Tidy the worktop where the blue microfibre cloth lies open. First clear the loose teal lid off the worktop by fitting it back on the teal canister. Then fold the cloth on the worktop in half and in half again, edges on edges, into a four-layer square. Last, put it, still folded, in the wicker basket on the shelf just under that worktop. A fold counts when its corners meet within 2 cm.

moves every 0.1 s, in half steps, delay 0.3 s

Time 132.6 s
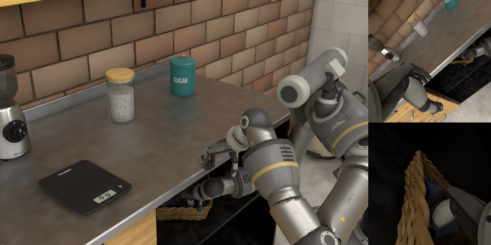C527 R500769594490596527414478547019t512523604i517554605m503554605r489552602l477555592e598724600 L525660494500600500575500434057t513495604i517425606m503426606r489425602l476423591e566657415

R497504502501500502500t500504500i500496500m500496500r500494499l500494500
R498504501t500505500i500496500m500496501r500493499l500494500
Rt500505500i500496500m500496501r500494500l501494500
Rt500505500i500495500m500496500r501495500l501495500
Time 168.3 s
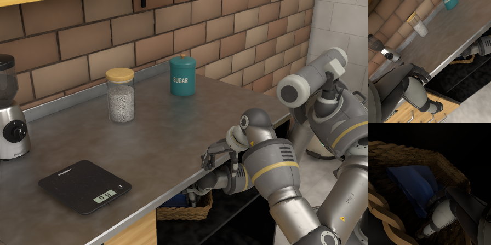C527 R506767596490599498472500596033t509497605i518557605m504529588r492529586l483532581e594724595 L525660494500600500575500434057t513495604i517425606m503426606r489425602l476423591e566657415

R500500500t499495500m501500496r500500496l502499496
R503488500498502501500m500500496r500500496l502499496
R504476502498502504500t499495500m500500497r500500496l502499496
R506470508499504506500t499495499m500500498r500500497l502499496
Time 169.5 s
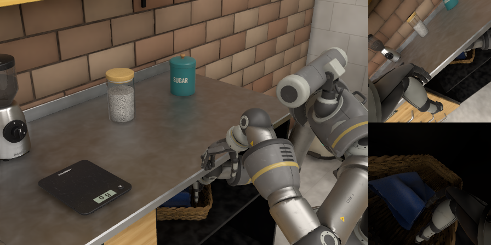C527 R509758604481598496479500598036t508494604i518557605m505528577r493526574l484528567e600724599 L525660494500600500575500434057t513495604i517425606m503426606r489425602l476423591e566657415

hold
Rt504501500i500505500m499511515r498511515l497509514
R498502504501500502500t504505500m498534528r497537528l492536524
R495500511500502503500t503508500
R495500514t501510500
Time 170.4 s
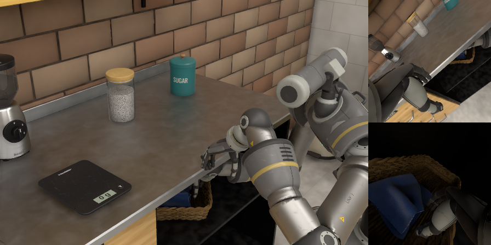C527 R508758607479598496482500598045t512503604i518562605m503560605r490561602l477562592e601723601 L525660494500600500575500434057t513495604i517425606m503426606r489425602l476423591e566657415

R495500511498502501500t501507500i500497500m500498500
R497500507t500502500i500500501m501500500
Rt500503500i500499500
Rt500501500i500501500m500501500
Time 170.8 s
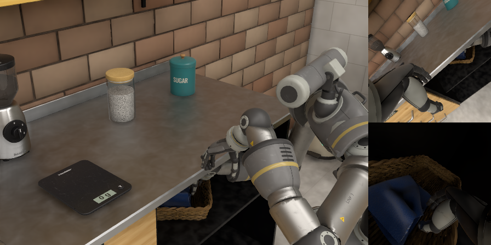C527 R507758610476597495484501599037t512513604i518562605m503562605r490562602l477564592e600723602 L525660494500600500575500434057t513495604i517425606m503426606r489425602l476423591e566657415

hold
hold
R498500504500502503500i500501500
R492502516498504504500e499502491
R485508533496506508500e496504478
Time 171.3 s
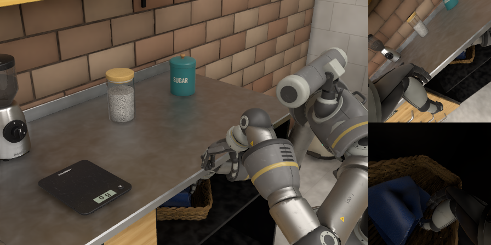C527 R507758611476597495484501599032t513517605i518561605m503562605r490562602l477564592e600723602 L525660494500600500575500434057t513495604i517425606m503426606r489425602l476423591e566657415

R483510542494508509500e495506472
R489510533497506507500e496506478
R496506515
hold
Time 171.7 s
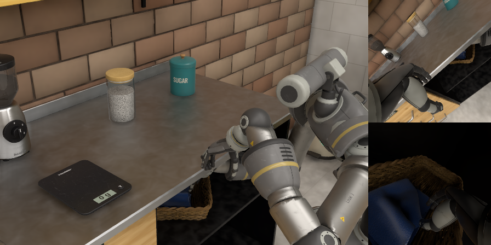C527 R505759616472596494488503599033t513517605i518562605m503562605r490562602l477564592e600724600 L525660494500600500575500434057t513495604i517425606m503426606r489425602l476423591e566657415

hold
hold
R499510498
R499518496
R498522494
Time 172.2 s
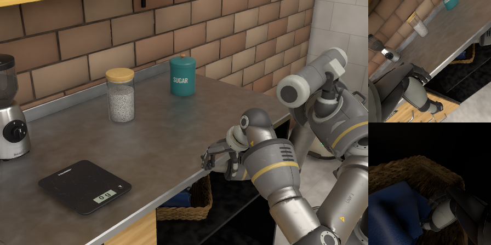C527 R504760619470595494489503599033t513517605i518562605m503562605r490562602l477564592e599724597 L525660494500600500575500434057t513495604i517425606m503426606r489425602l476423591e566657415

R498520494
R498518494
R499516496
R499514496
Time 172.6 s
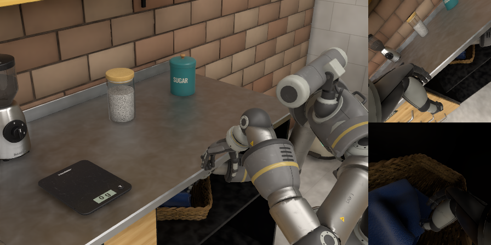C527 R503763618470595494489503599033t513517605i518562605m503562605r490562602l477564592e599725597 L525660494500600500575500434057t513495604i517425606m503426606r489425602l476423591e566657415

R499514496
hold
Rt499499500
hold
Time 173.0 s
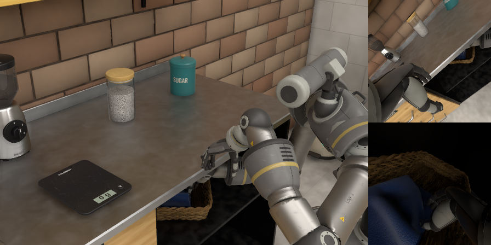C527 R503766617470595494489503599032t513517605i518562605m503562605r490562602l477564592e599725595 L525660494500600500575500434057t513495604i517425606m503426606r489425602l476423591e566657415

hold
R500502497497500500500t500503500i500496500m500497500r500497500l500496500e500498507
R501502494t500504500i500495500m500496500r500496500l500495500e499498513
R501502494t500504500i500495500m500496500r500496500l500495500e500498507
R500502493497500500500t500504500i500494500m500495500r500496500l500495500
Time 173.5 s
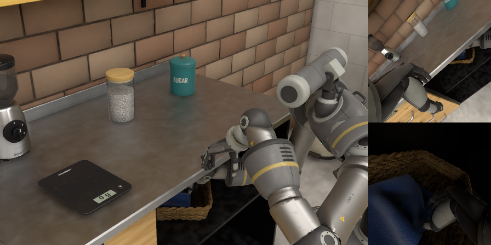C527 R503767616470595494489503599032t513518604i518562605m503562605r490562602l477564592e599725595 L525660494500600500575500434057t513495604i517425606m503426606r489425602l476423591e566657415

R500502493496500501500t499504500i500494500r500496500l500495500
R501502494496500501500t499503500i500494500m500495500r500496500l501495500
R501502494494500499500t499503500i500494500m500495500r500496500l501495500
R501500494t500503500i500494500m500495500r500496500l500495500
